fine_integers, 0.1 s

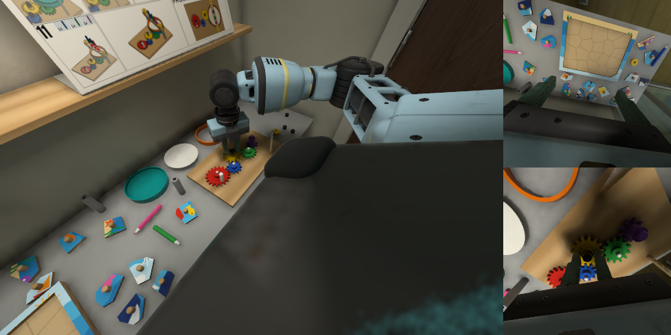R 471 -362 810, -1 1 -100, -49 -87 0, 25. L 490 249 1004, 0 0 -100, 0 100 0, 110. Base. Head -55 52. Camera 178 -62 1241, 36 -51 -78, -82 -58 0
47124,-36174,80972,-30330,8018,109,2503,49038,24913,100361,-6,31409,-2,11000,0,0,0,-9532,9021

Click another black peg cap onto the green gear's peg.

47116,-36666,82579,-30332,8089,-51,2743,49034,24917,100353,-6,31410,-2,11000,-7,5,0,-9530,9021
